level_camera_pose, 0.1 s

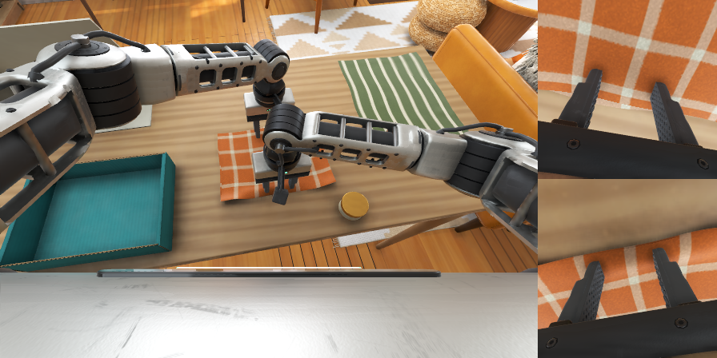R 24 504 240, 0 100 0, -99 0 -17, 49. L 0 505 401, -1 100 0, -99 -1 -17, 49. Base. Head 0 63. Camera 523, 0 89 45, 100 0 0
R506626310500600500401500483049 L500626350499600500401499483049 B500500500 E500500

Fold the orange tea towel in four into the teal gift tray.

R506627310 L500627350 E501500
